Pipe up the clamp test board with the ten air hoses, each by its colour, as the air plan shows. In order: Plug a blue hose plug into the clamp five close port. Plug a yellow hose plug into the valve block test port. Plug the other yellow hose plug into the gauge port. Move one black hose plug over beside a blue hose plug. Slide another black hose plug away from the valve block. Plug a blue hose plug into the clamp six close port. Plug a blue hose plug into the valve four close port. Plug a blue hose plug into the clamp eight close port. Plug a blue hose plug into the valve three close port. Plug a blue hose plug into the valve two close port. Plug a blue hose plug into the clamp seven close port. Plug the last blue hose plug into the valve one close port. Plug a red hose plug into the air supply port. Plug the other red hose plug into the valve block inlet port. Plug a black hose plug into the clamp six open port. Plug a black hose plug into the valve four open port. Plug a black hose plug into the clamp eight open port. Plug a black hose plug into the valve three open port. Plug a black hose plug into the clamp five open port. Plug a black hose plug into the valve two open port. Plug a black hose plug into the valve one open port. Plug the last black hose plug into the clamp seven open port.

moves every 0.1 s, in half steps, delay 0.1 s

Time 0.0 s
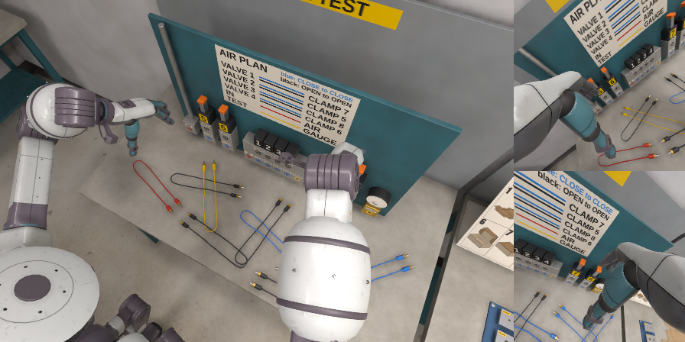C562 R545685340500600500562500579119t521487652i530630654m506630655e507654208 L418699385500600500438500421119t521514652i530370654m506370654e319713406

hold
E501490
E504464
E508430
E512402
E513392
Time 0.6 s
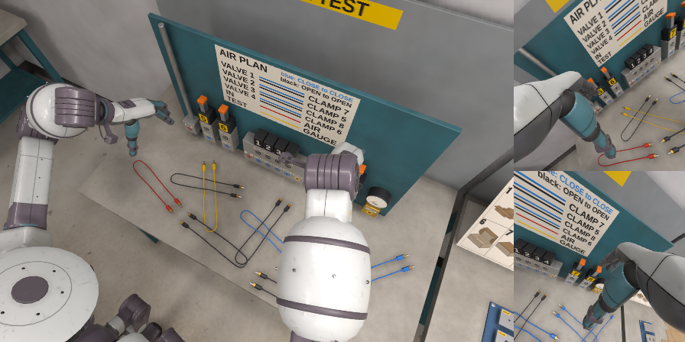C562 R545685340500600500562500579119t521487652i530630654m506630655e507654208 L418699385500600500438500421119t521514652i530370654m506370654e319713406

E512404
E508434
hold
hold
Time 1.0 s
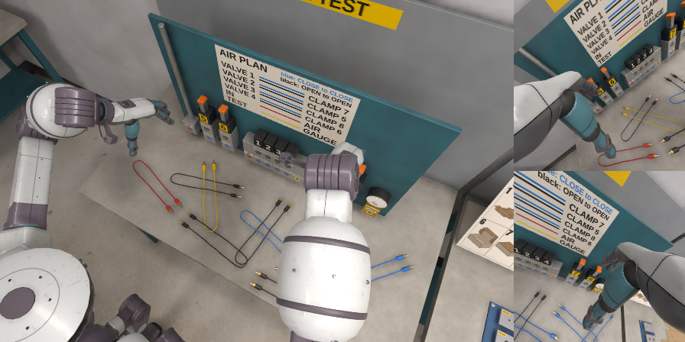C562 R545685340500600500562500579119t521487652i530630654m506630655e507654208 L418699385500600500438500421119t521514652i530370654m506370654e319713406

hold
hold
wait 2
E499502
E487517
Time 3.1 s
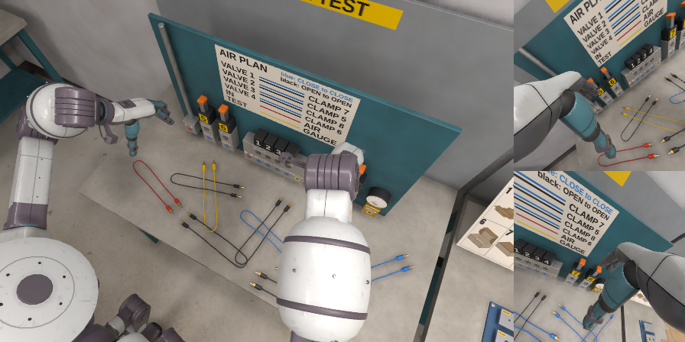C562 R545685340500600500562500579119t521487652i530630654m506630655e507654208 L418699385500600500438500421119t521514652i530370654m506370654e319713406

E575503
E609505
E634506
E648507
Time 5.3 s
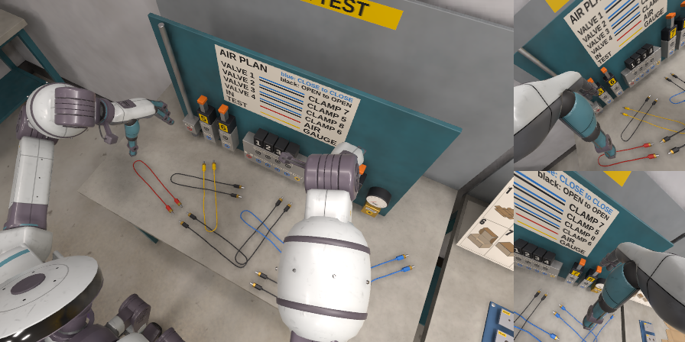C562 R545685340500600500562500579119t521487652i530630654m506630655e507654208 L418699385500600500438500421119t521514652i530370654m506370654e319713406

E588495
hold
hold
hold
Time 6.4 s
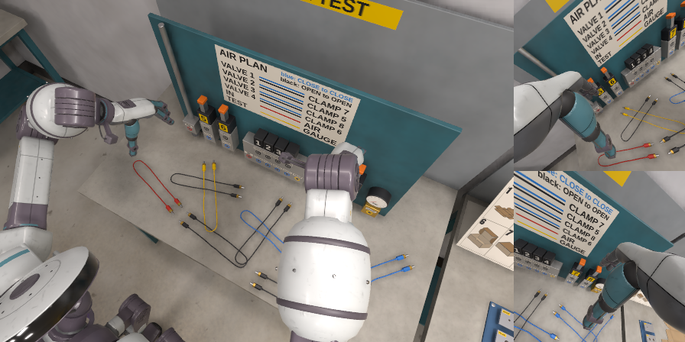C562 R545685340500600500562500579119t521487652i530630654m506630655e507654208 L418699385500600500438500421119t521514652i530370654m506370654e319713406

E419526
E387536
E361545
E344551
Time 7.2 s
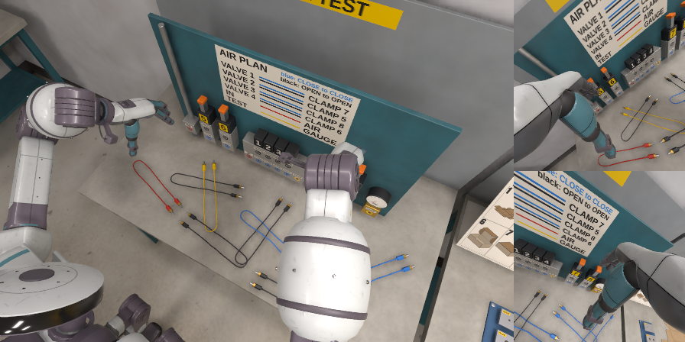C562 R545685340500600500562500579119t521487652i530630654m506630655e507654208 L418699385500600500438500421119t521514652i530370654m506370654e319713406

E410529
E445517
hold
hold
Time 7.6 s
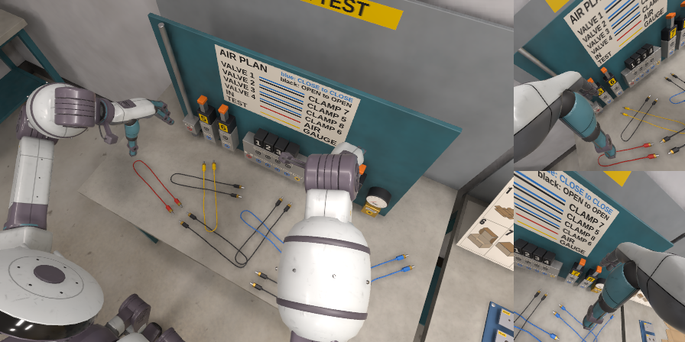C562 R545685340500600500562500579119t521487652i530630654m506630655e507654208 L418699385500600500438500421119t521514652i530370654m506370654e319713406

hold
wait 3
E499500
E486496
E461488
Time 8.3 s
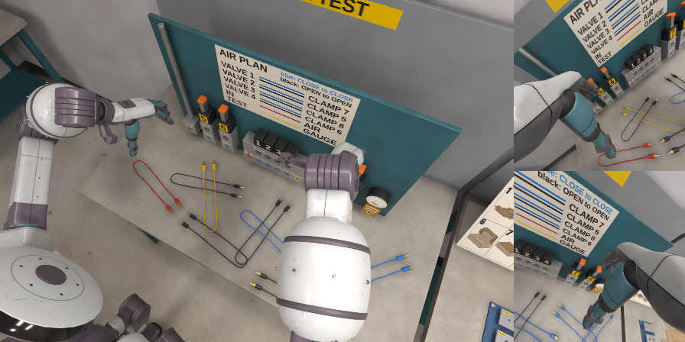C562 R545685340500600500562500579119t521487652i530630654m506630655e507654208 L418699385500600500438500421119t521514652i530370654m506370654e319713406

E428477
E396466
E368457
E349451
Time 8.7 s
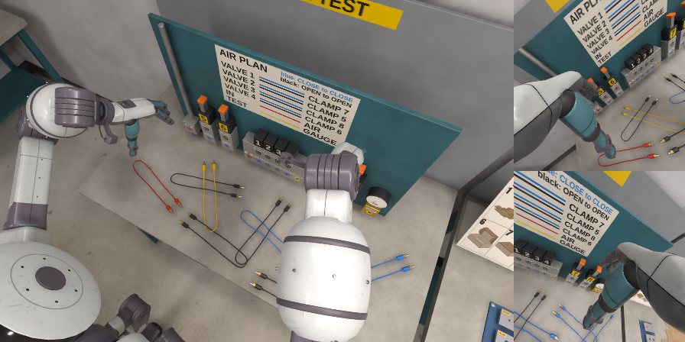C562 R545685340500600500562500579119t521487652i530630654m506630655e507654208 L418699385500600500438500421119t521514652i530370654m506370654e319713406

E339448
E340448
E350452
E371458
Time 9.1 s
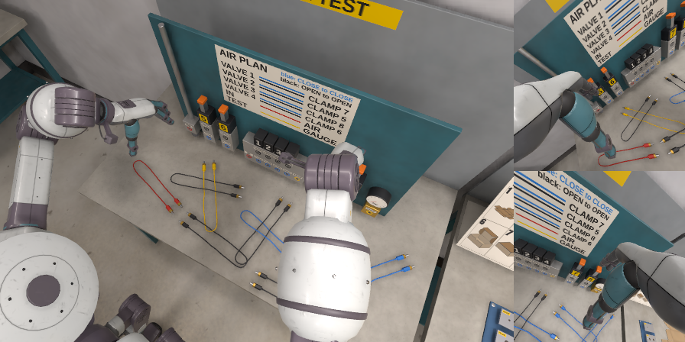C562 R545685340500600500562500579119t521487652i530630654m506630655e507654208 L418699385500600500438500421119t521514652i530370654m506370654e319713406

E400468
E435479
hold
hold
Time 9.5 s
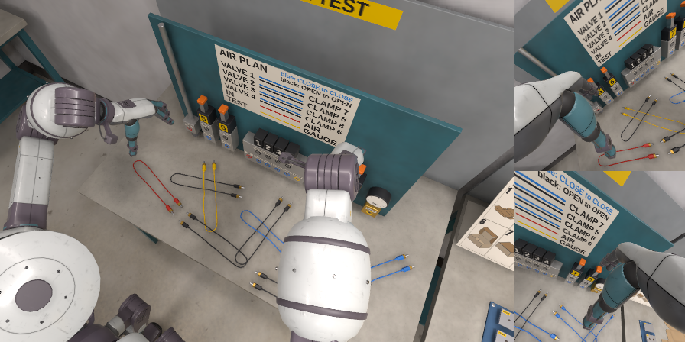C562 R545685340500600500562500579119t521487652i530630654m506630655e507654208 L418699385500600500438500421119t521514652i530370654m506370654e319713406

hold
hold
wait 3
Li499500500m500503500
Li497500500m500524497
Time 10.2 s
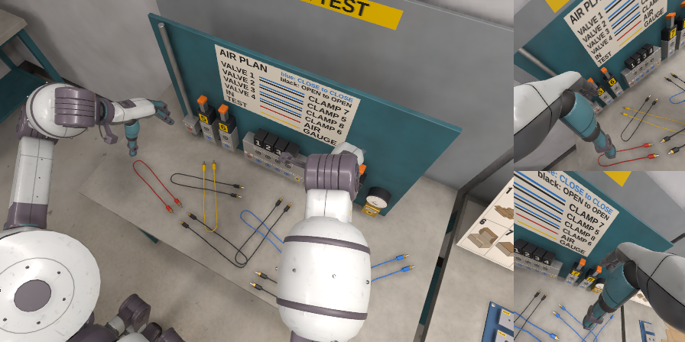C562 R545685340500600500562500579119t521487652i530630654m506630655e507654208 L418699385500600500438500421119t521514652i530370654m506370654e319713406

Li494500500m501558479
Li493500499m502567450
Lm502546446
Lm502517462
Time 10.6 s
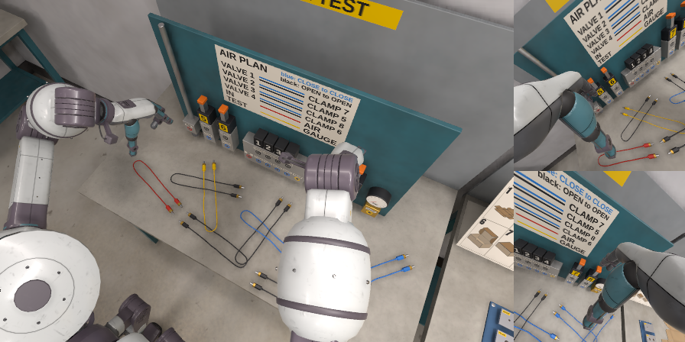C562 R545685340500600500562500579119t521487652i530630654m506630655e507654208 L418699385500600500438500421088t521514652i523373654m507438619e319713406

hold
Lm500501495
hold
Ri499500500m500497500
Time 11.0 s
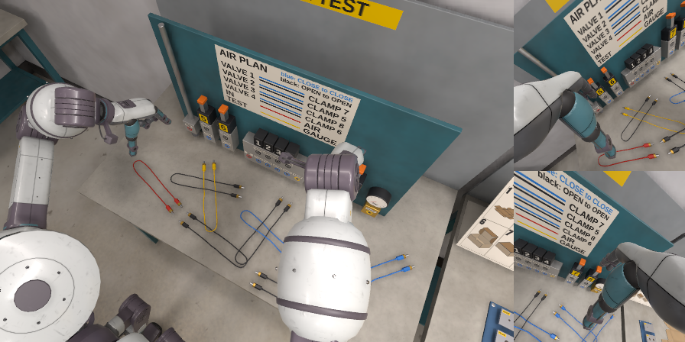C562 R545685340500600500562500579119t521487652i530630654m506630655e507654208 L418699385500600500438500421083t521514652i522374654m508446593e319713406

Ri497500500m500476497
Ri494500500m501442479
Ri493500499m502433450
Rm502454446
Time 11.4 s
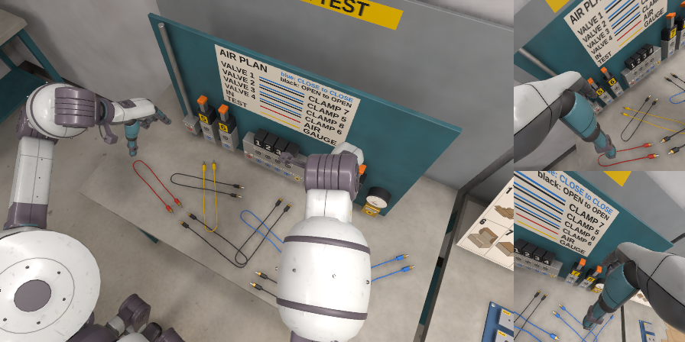C562 R545685340500600500562500579093t521486652i524628654m507572632e507654208 L418699385500600500438500421083t521514652i522374654m508446593e319713406

Rm502483462
hold
Rm500499495
hold
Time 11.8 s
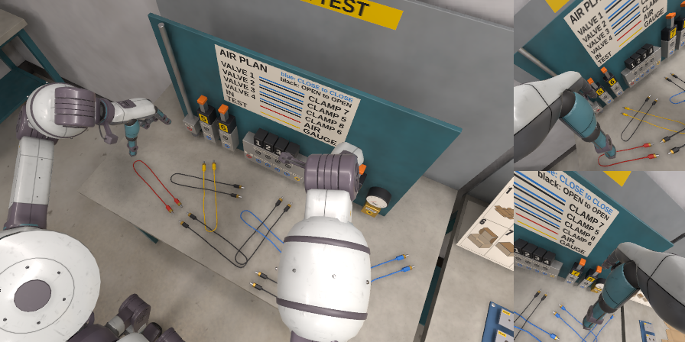C562 R545685340500600500562500579083t521486652i522625654m508555593e507654208 L418699385500600500438500421083t521514652i522374654m508446593e319713406

E510497
E531490
E562480
E595469
E624460
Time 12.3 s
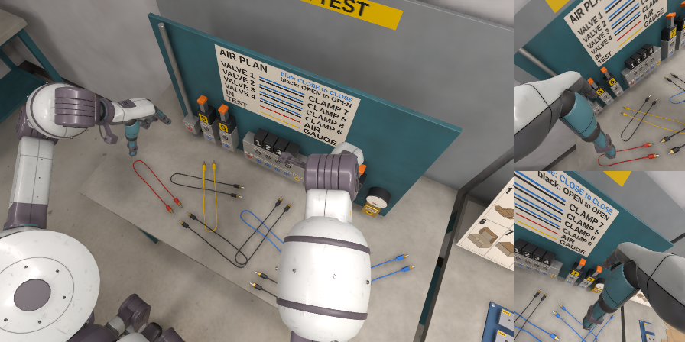C562 R545685340500600500562500579083t521486652i522625654m508554593e507654208 L418699385500600500438500421083t521514652i522374654m508446593e319713406

E646453
E659449
E662448
E654450
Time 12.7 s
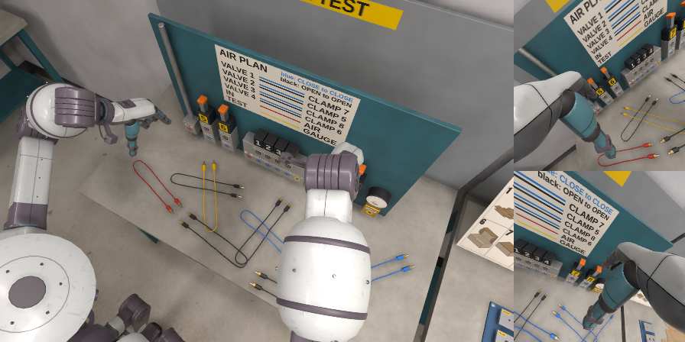C562 R545685340500600500562500579083t521486652i522625654m508554593e507654208 L418699385500600500438500421083t521514652i522374654m508446593e319713406

E636456
E610464
E576475
hold
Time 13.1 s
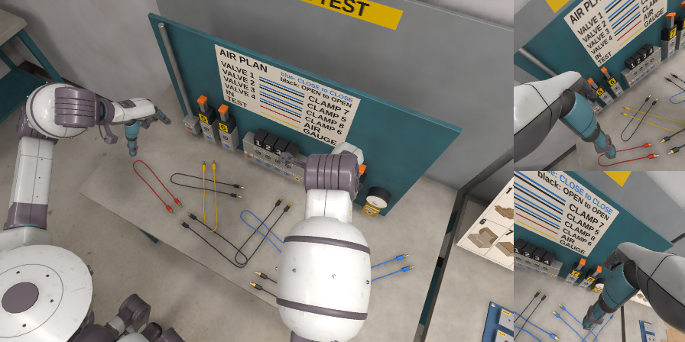C562 R545685340500600500562500579083t521486652i522625654m508554593e507654208 L418699385500600500438500421083t521514652i522374654m508446593e319713406

hold
hold
hold
hold
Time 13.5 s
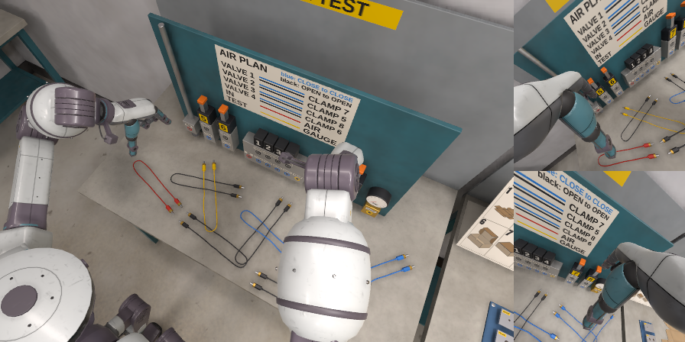C562 R545685340500600500562500579083t521486652i522625654m508554593e507654208 L418699385500600500438500421083t521514652i522374654m508446593e319713406

hold
hold
L485506517500504500500t500497501i499503501e465498494
Re500500500 L469512535500508500500t500494501i499507500e425496488
L449518555500512500500t500491501i500510500e385490476
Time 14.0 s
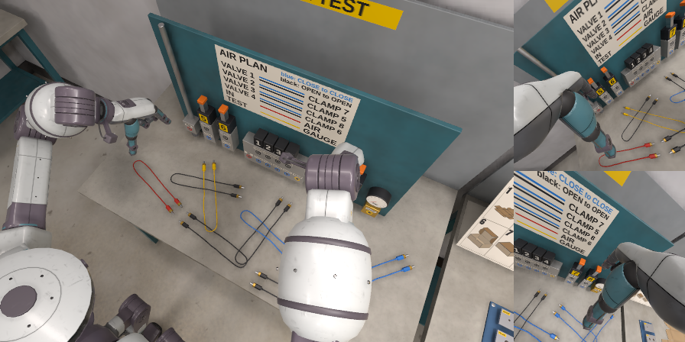C562 R545684340500600500562500579083t521486652i522625654m508554593e507653208 L416700388500600500436500423078t522511653i521378655m508446593e313712405

Re500508503 L439524565500516500500t500490500i500510499e371494469
L436518571499516498500t500490500i500509500
L434526572499516498500t500490500i500510500e404532471
L442522576500518497500t500489500i500510500
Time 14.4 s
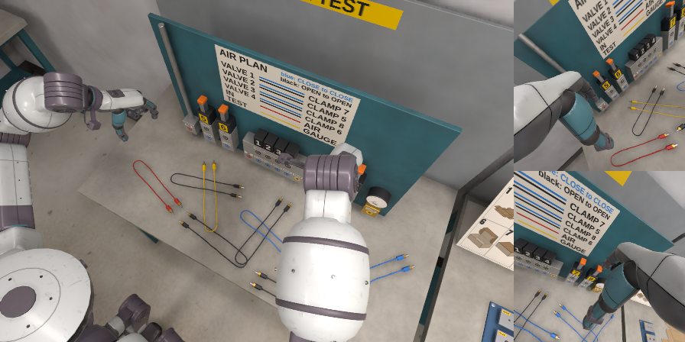C562 R545684340500600500562500579083t521486652i522625654m508554593e507654208 L404704402500600500428500431059t522498653i521392655m508446593e291714399

L445530576500518500500t500489500i500511500
L449528578500518500500t500488500i500511500
L455526579500518500500t500489500i501511500
L460532579499520498500t500489500i501511500
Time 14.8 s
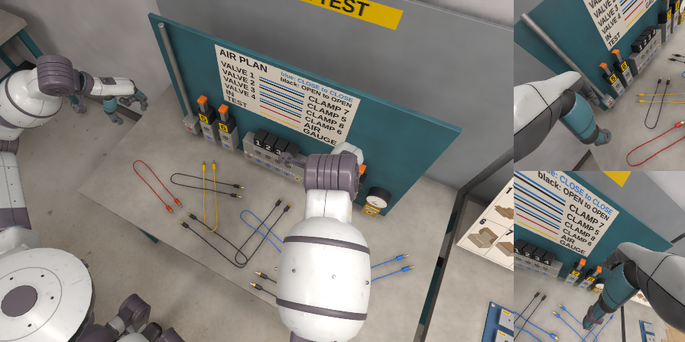C562 R545684340500600500562500579083t521486652i522625654m508554593e507654208 L393710418500600500419500441038t522484653i522405655m508446593e279720395

L464538581500520500500t500490500i501511500
L471542583500522500500t500490500i501510500
L477544584502522499500t500491500i500505500
L489546583502524499500t500490500i500504500
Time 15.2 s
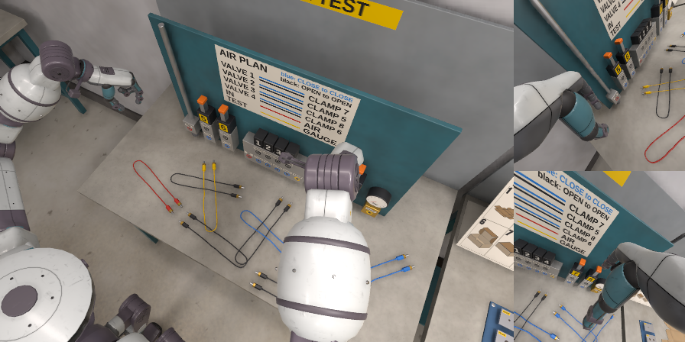C562 R545684340500600500562500579083t521486652i522625654m508554593e507654208 L387718435500600499411500454020t522472653i523417655m508446593e274725393

L500548581500524497500t500498499i500505499
L510548581496526495500t501488497i503517496m500500497
L514550583495526494500t500499500i500500501m501500500
L523550584495524491500t499499501i499495501m500500501e544516521
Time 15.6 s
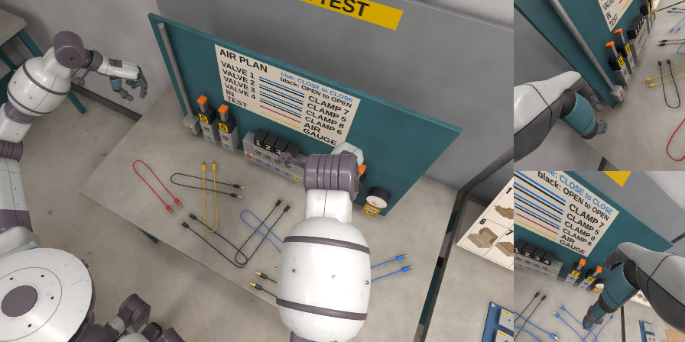C562 R545685340500600500562500579083t521486652i522625654m508554593e507654208 L388728451503600497404502471005t522462652i525428653m508446591e279730395

L530548583495522491500t500497500i499500500m500500501
L533546581495520491500t500500501i500497500m500500501
L536548578495520494500
L539550579498518494500i499495501
